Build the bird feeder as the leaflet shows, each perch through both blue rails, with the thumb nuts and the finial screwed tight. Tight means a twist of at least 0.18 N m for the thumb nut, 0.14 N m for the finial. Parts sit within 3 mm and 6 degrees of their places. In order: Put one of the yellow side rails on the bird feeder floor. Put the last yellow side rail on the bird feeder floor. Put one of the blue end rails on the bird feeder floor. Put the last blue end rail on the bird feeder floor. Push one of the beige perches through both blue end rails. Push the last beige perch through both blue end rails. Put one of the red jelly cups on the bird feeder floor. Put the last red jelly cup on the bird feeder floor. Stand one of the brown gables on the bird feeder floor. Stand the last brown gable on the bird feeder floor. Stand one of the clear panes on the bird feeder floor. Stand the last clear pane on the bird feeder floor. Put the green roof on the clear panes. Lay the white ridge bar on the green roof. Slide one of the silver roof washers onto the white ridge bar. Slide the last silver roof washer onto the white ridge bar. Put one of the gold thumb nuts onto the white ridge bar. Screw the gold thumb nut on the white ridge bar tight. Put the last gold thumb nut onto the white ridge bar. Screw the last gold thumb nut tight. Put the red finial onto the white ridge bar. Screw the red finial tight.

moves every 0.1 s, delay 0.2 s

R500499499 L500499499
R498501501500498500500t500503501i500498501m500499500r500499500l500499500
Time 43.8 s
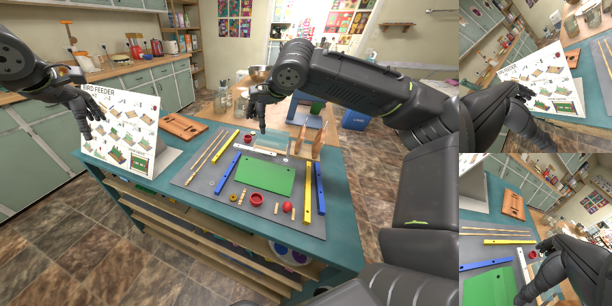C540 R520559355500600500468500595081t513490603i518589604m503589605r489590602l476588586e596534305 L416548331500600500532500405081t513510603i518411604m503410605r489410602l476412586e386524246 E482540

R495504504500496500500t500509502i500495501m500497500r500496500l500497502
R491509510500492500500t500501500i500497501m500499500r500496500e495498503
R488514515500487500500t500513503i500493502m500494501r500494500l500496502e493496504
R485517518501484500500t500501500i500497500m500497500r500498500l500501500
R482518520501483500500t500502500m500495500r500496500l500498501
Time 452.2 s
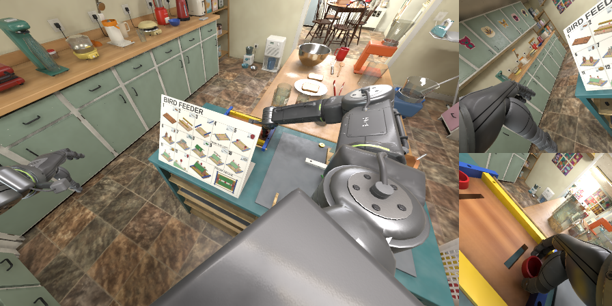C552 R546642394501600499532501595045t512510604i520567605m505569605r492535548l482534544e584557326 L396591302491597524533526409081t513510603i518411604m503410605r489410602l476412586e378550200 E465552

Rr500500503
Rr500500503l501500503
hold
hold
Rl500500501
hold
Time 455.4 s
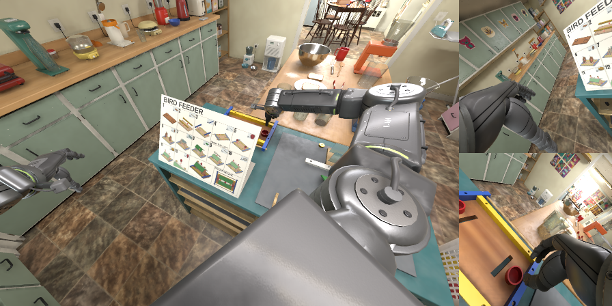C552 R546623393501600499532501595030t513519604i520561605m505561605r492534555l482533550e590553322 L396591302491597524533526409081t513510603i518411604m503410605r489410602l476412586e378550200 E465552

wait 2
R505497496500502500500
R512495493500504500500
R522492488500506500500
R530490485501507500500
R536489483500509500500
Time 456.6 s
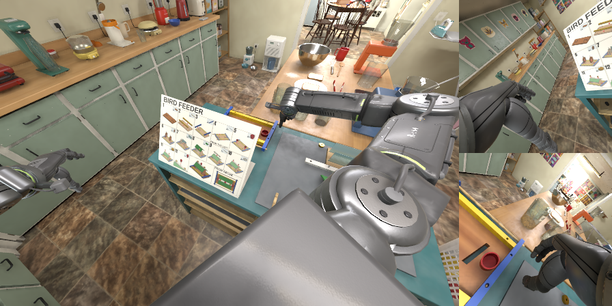C552 R563618386500600500545500589034t513516604i520562605m505563605r492534556l482533551e601552310 L396590302491597524533526409081t513510603i518411604m503410605r489410602l476412586e378550200 E465552

R537490481500509500500
R537490482500509500500
R537490482500509500500
R538490482500510500500e511495475
R538489481500510500500e510489477
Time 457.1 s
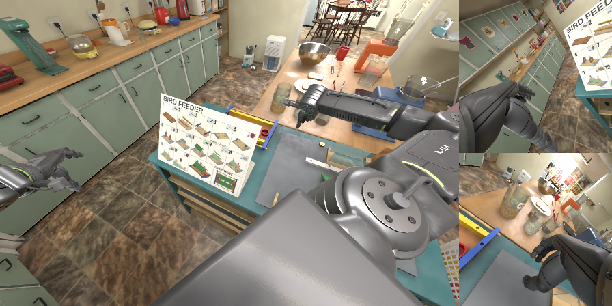C552 R579612378500600500558500582034t513516604i520562605m505563605r492534556l482533551e609554297 L396589302491597524533526409081t513510603i518411604m503410605r489410602l476412586e377549200 E465552

R538488481500510500500e509484478
R538487482500509499500e507482478 Le499501500
R537486483500509500500e505480480
R535489484500512500500e504480484
R532492485500514500500e502482489
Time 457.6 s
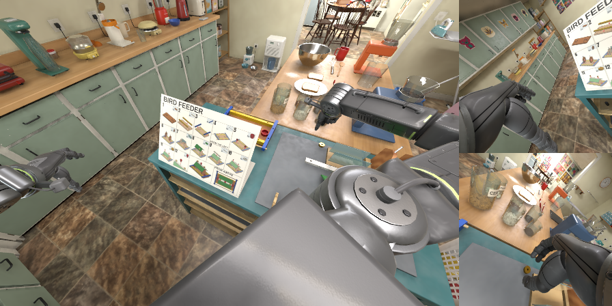C552 R596609371500600500569500572034t513516604i520562605m505563605r492534556l482533551e614551286 L396590302491597524533526409081t513510603i518411604m503410605r489410602l476412586e377550201 E465552

R529493485500516499500e500483494
R527495485500516499500e500483494
R527495484500516499500e499483495
R527495483500517500500e499482495
R528495484500517500500e498482496
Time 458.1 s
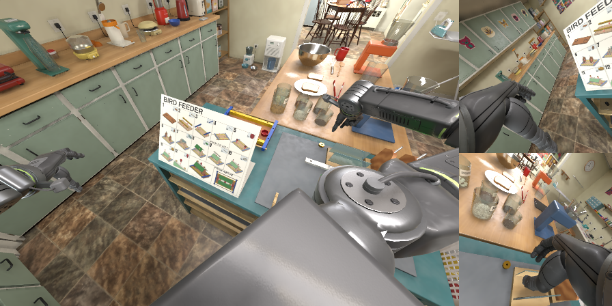C552 R610605364500600500583500556034t513516604i520562605m505563605r492534556l482533551e615542281 L396590302491597524533526409081t513510603i518411604m503410605r489410602l476412586e377550201 E465552

R528495484500517500500e497482497
R527495485500516500500e496483499
R526494485500516500500e496483500
R526494484500516500500e496483501
R527494484500516499500e495483502
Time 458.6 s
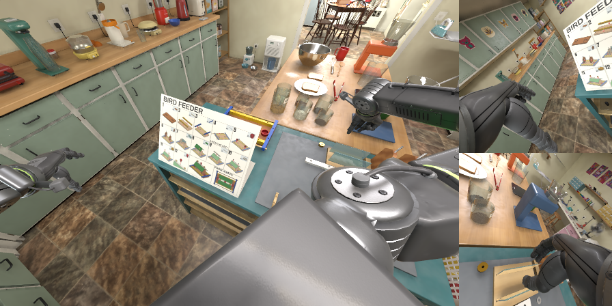C552 R623603358499600500594500533034t513516604i520562605m505563605r492534556l482533551e614534279 L396590302491597524533526409081t513510603i518411604m503410605r489410602l476412586e377550201 E465552

R528494484500516499500e495483503
R527493485499516500500e494484504
R526493486500516500500e494485506
R525494486500517500500e493487508
R526495485500517499500e493487508
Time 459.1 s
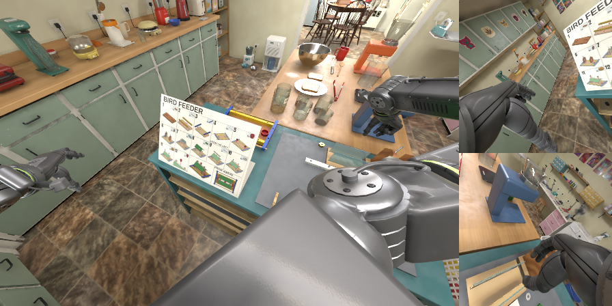C552 R635601352500600500600500509034t513516604i520562605m505563605r492534556l482533551e612527279 L396590303491597524533526409081t513510603i518411604m503410605r489410602l476412586e377550201 E465552

R527495484500516499500e493488509
R528494484500516500500e494490509
R527494484500516500500
R525500485500516500500
R521507487500516499500
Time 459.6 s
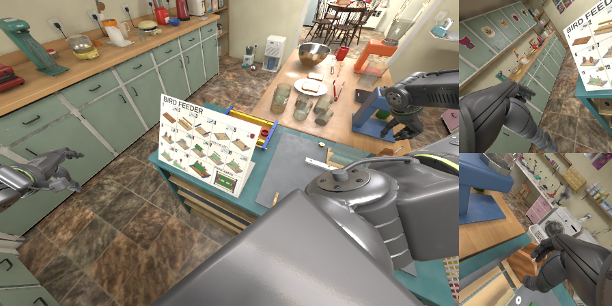C552 R647599346500600500599500484034t513516604i520562605m505563605r492534556l482533551e609521282 L396590302491597524533526409081t513510603i518411604m503410605r489410602l476412586e377550201 E465552

R519512489500516499500e499508514
R516512490500515499500e497506517
R511508493
R505503495500505500500
hold
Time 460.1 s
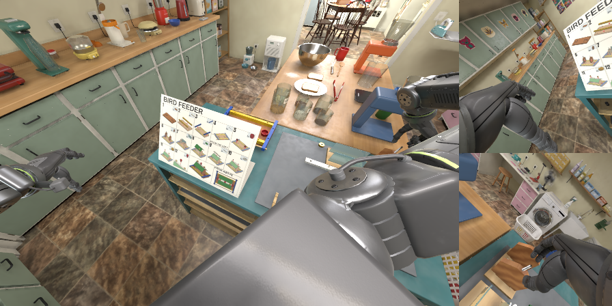C552 R656602341500600500592500460034t513516604i520562605m505563605r492534556l482533551e608524287 L396590303491597524533526409081t513510603i518411604m503410605r489410602l476412586e377550201 E465552

hold
hold
R500499499
hold
hold
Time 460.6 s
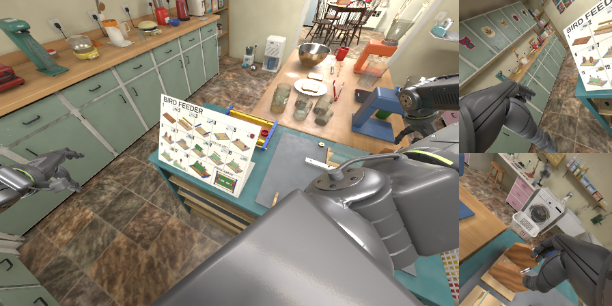C552 R658603340500600500590500456034t513516604i520562605m505563605r492534556l482533551e608524288 L396590302491597524533526409081t513510603i518411604m503410605r489410602l476412586e377550201 E465552

hold
R500501499i500501501
R500503499t500505500i500499500m500497499r500500499l500500499
R500507499t500501500i500499500m500499499r499500500
R500510499t500506499i500497499m500497499r500500499
R499513498t500498500i501500500m500501500r500500501
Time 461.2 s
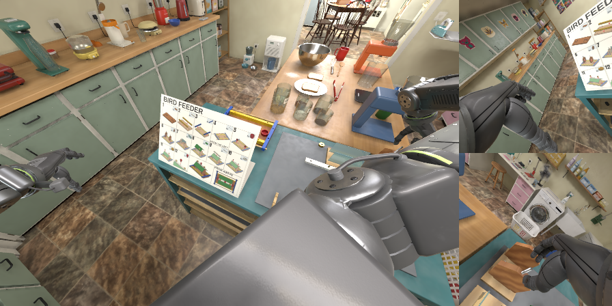C552 R658604340500600500590500456031t513518604i520562605m505561605r492534555l482533550e608524289 L396590302491597524533526409081t513510603i518411604m503410605r489410602l476412586e377550201 E465552

R499514497i500500501m500501501r500500501
R499514497t500497501i500501501r500500501
R499514498500500499500
R500514498r500500499
R499514499
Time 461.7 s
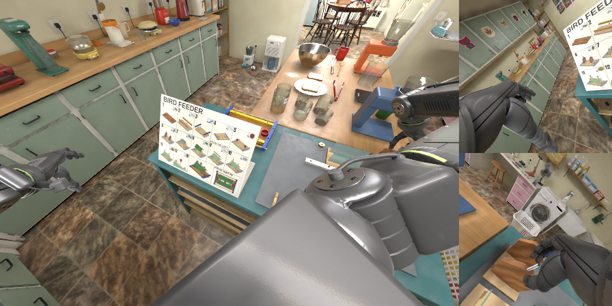C552 R658610340500600500590500456032t513517604i520562606m505562605r492534556l482533550e608527290 L396590302491597524533526409081t513510603i518411604m503410605r489410602l476412586e377550201 E465552

R500514498
R500513497
R499511497
R499508498
R499504498
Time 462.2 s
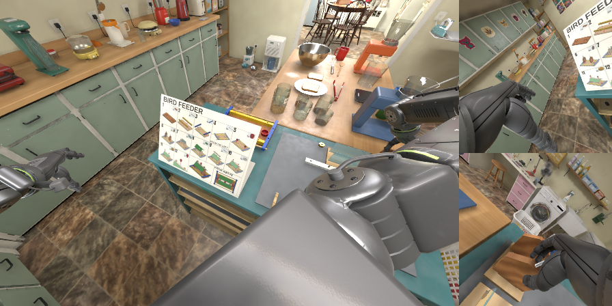C552 R658617339500600500590500456032t513517605i520562606m505562605r492534555l482533550e608530293 L396590302491597524533526409081t513510603i518411604m503410605r489410602l476412586e377550201 E465552

hold
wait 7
Rt500505500i500493500m500495500
R500499498
Rt500505500i500493500m500495500
Rt500505500i500493500m500494500
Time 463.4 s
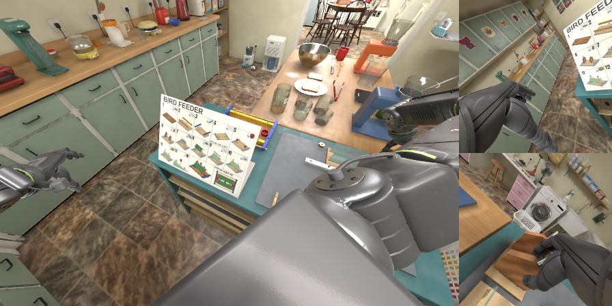C552 R658618339500600500590500456030t513518605i520561606m505561605r492534555l482533550e608531293 L396590302491597524533526409081t513510603i518411604m503410605r489410602l476412586e377550201 E465552

Rt500504500i500493500m500495500
Rt500504500i500493500m500494500
Rt500505500i500492499m500494500
Rt500505500i500493499m500494500
Rt500500499i500498499m500494500
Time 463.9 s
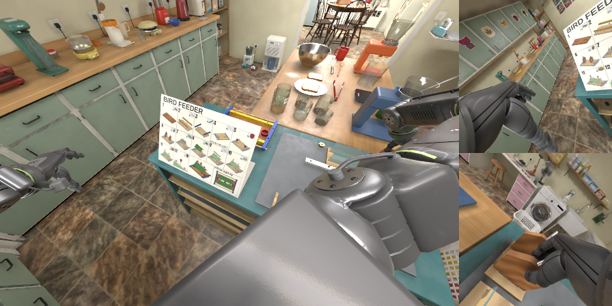C552 R658618339500600500590500456013t513525605i520549606m505552606r492534555l482533550e608531293 L396590302491597524533526409081t513510603i518411604m503410605r489410602l476412586e377550201 E465552

Rt500500499m500494499
Rt500505499i499496499m500499499
Rt501513497i498494498m500498498r500500499
Rt502520494i498491497m500495497r500500497l500500498
Rt502522493i497489496m500492496l501500498
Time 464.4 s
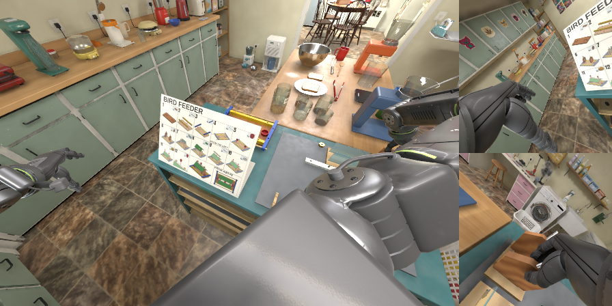C552 R658618339500600500590499456010t513524605i520546606m505546606r492534555l482533550e608531293 L396590302491597524533526409081t513510603i518411604m503410605r489410602l476412586e377550201 E465552

hold
Rt502520493i497488495r500500498l501501498
R500499499m499491496r500500498
Rr500500498l500500498
hold
Rr500500498l500500498
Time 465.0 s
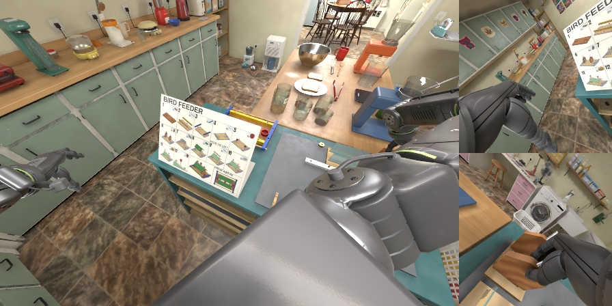C552 R658618339501600500590499456007t513527605i521546606m506547605r492534551l483534546e608531293 L396590302491597524533526409081t513510603i518411604m503410605r489410602l476412586e377550201 E465552

hold
hold
Rr500501498l500501499
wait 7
R500497499t503520493r499501499l500501499
R500496499
R500494499
R500494499
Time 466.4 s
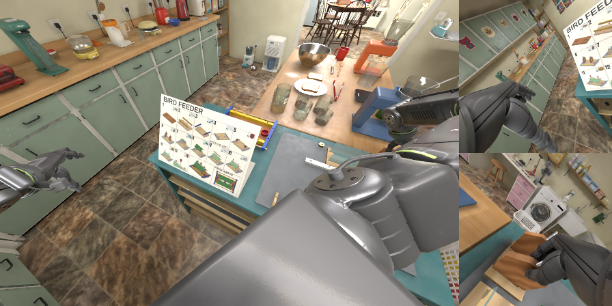C552 R658618339500600500590500456007t513527605i521546606m507546605r492535547l482535543e608531293 L396590302491597524533526409081t513510603i518411604m503410605r489410602l476412586e377550201 E465552

R500493498
R500493498
R500493498
R500494499
R500494499
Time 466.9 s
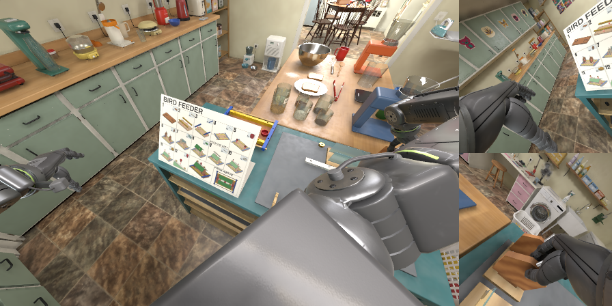C552 R658616339501600500590499456007t513527605i521546606m507546605r491535547l482535543e608530292 L396590302491597524533526409081t513510603i518411604m503410605r489410602l476412586e377550200 E465552

R500494499
R499494499
R499491499
R499488498
R499485498
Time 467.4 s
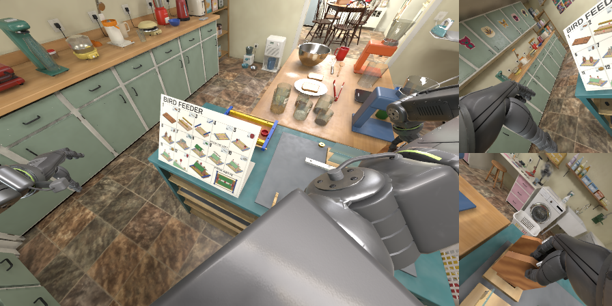C552 R658614339500600500590500456007t513527605i521546606m507547606r491535547l482535543e608529292 L396590302491597524533526409081t513510603i518411604m503410605r489410602l476412586e377550200 E465552

R499485498
hold
hold
R499498499
hold
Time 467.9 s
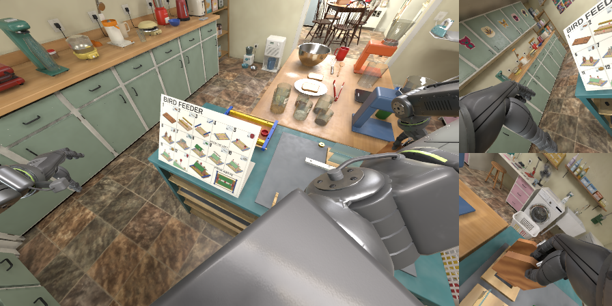C552 R658609339500600500590499456007t513527605i521546606m507547606r491535547l482535543e608526290 L396590302491597524533526409081t513510603i518411604m503410605r489410602l476412586e377550201 E465552

Rt504520493i496488495m498491495r500501500
hold
hold
Rm499492496
hold
hold
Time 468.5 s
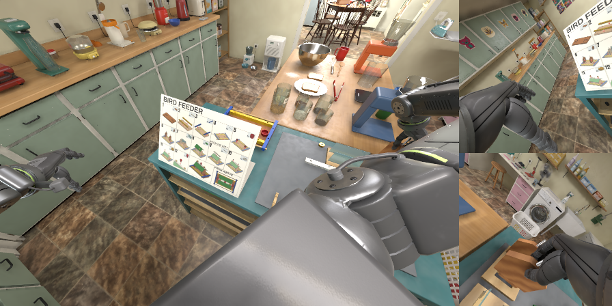C552 R657608339500600500590500456007t514527605i520546606m505546605r491536547l482535543e608526290 L396590302491597524533526409081t513510603i518411604m503410605r489410602l476412586e377550201 E465552

R500495499
R500491499
R500485500
R499482500t502520493m499493497
R498479501
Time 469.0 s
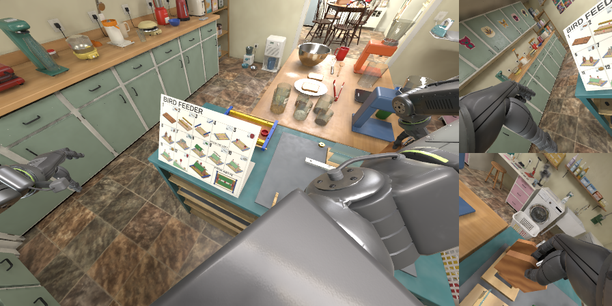C552 R657607339500600500590499456007t514527605i520546606m505546605r491536547l482535543e608525289 L396590302491597524533526409081t513510603i518411604m503410605r489410602l476412586e377550200 E465552

R498478500e495488499
R498477500
R496478500e493485500
R490483503500496500500
R484491507500491500500
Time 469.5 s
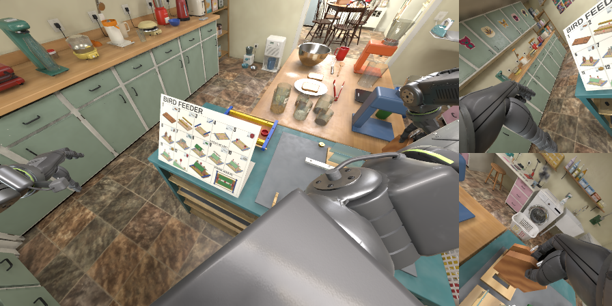C552 R657598340501600500590499456007t513527605i520546606m504546606r491536547l482535543e607521288 L396590302491597524533526409081t513510603i518411604m503410605r489410602l476412586e377550201 E465552

R480495510500488501500
R479497511500487501500
R478497510500486501500
R478498509500486500500
R480499508501486500500
